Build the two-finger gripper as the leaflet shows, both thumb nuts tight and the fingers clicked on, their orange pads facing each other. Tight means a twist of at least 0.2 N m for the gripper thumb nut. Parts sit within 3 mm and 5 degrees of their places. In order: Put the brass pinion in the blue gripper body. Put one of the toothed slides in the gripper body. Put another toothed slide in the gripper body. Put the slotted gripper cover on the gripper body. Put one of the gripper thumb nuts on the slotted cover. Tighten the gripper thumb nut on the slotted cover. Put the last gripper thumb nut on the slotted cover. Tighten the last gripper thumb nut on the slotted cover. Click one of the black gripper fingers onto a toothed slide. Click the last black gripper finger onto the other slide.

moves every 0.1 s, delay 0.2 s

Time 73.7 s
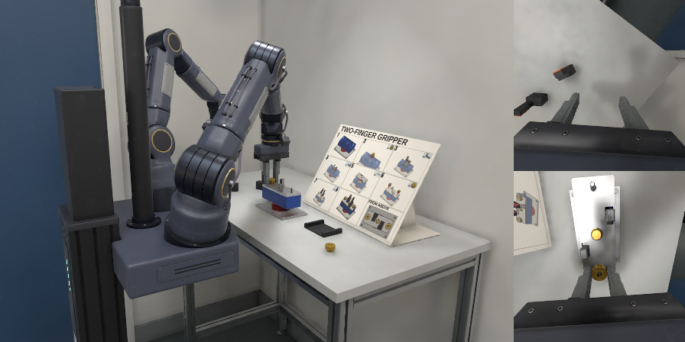C514 R513599604499600502406500466025e503501536 L464597662500600500415500553067e424489616

R501500496499560500500
R500500495499558500500
R500500495499558500500
R500500496499558500500
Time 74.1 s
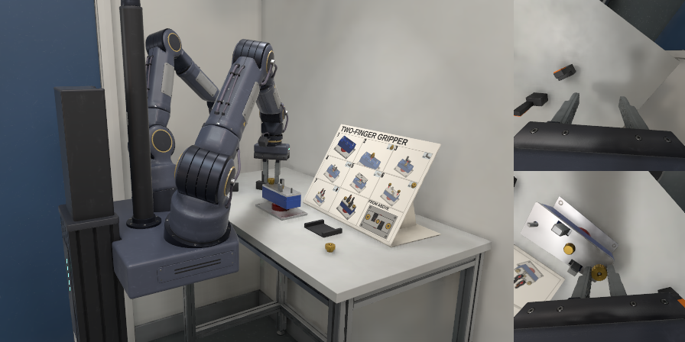C514 R513599603500600502407499537025e497500538 L464597662500600500415500553067e424489616

R500500496499559500500
R500500496499558500500
R499500496499559500500
R499500496499558500500e476504510
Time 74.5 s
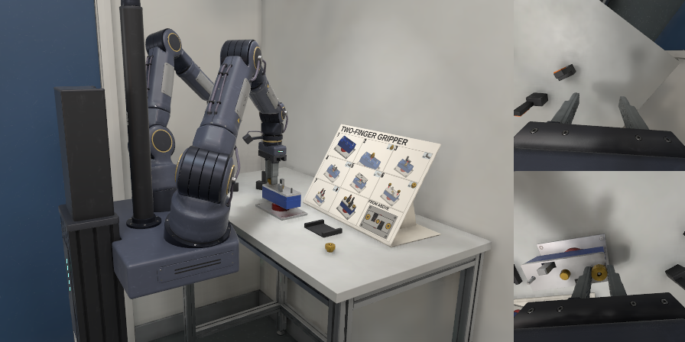C514 R512600603501600501474499597025e487500541 L464597662500600500415500553067e424489616

R499499497499559500500
R499499497499558500500
R499499497500559500500
R499499497500555500500
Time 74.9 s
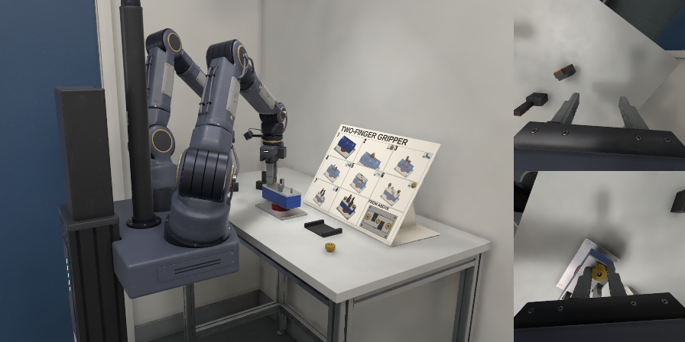C514 R511600603501600500553500585025e478501545 L464597662500600500415500553067e424489616

R500499498500536500500
R499499498500515500500
hold
hold
